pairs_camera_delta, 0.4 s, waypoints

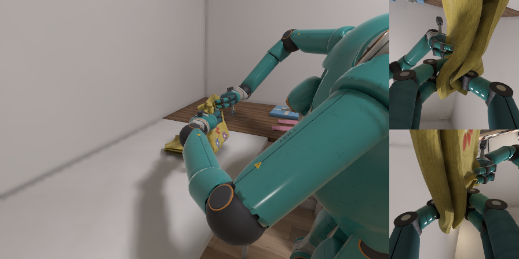R 90 -104 951, -62 32 -72, 77 8 -63, 2, tips 0 -13 146, 12 6 147, -12 5 148. L 55 -56 840, 26 -33 91, -95 6 29, 0, tips 0 6 142, 12 -11 146, -12 -10 145. Base. Camera 1229, -1 -93 -37

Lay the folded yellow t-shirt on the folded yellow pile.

R: position x=-49 y=+41 z=+40 rotation rx=-3.5 ry=+23.4 rz=-9.9 grip=-2 thumb thumb_x=+0 thumb_y=+26 thumb_z=-14 index index_x=+0 index_y=-19 index_z=-10 middle middle_x=+0 middle_y=-22 middle_z=-11 | L: position x=-55 y=+37 z=+40 rotation rx=-13.3 ry=-3.7 rz=-16.5 thumb thumb_x=+0 thumb_y=-15 thumb_z=-7 index index_x=+0 index_y=+15 index_z=-6 middle middle_x=+0 middle_y=+14 middle_z=-6 | base forward=+0 left=+0 turn_left=+0.0
